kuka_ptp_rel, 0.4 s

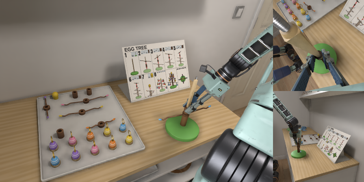R joints 70 43 25 101 15 54 -125, 411 -261 897, 23 47 -85, 91 -42 0, 25. Torso joints 355. Base. Camera -60 279 1424, 72 -41 -57, -45 -89 7

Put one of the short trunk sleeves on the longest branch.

PTP_REL {A1 -0.01, A2 0.16, A3 0.00, A4 -0.04, A5 -0.02, A6 -0.08, A7 -0.04}
GRIP(47.9)
